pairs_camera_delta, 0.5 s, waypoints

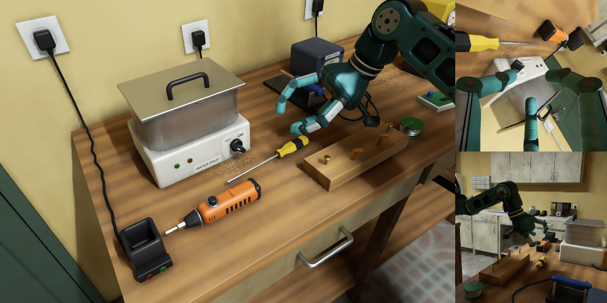R 130 -61 605, -78 57 26, -47 -25 -85, 46, tips 0 -31 152, 27 16 153, -27 16 153. Camera 474, -7 -76 -65

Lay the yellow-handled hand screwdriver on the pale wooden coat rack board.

position x=+15 y=-2 z=+31 rotation rx=+15.0 ry=-20.4 rz=-19.0 grip=-1 thumb thumb_x=+0 thumb_y=+0 thumb_z=+0 index index_x=+0 index_y=+1 index_z=+0 middle middle_x=+0 middle_y=+1 middle_z=+0
